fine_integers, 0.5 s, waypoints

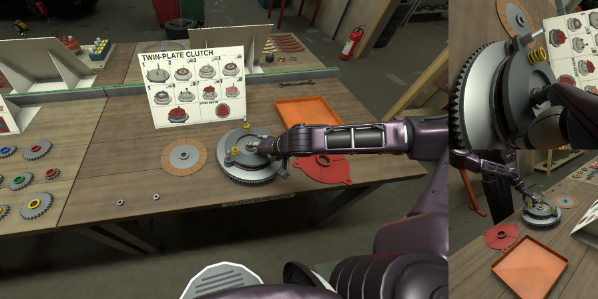R 435 -250 931, 10 -32 -94, 78 62 -12, 67, tips 14 29 106, 18 88 105, 4 129 86, -12 72 106, -32 103 71. Base. Head -13 52. Camera 120 -22 1439, 60 -14 -79, -23 -97 0
43459,-24959,93085,12287,26111,-3649,6686,1370,2915,10612,1761,8818,10454,411,12904,8586,-1245,7211,10567,-3226,10338,7135,0,0,0,-2310,9069

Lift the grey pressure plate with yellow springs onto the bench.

43875,-24647,92978,12431,25908,-3225,5134,1346,6843,8403,1905,8694,10559,360,12872,8591,-1190,5255,10280,-3206,10391,7077,-6,-2,0,-2310,9070
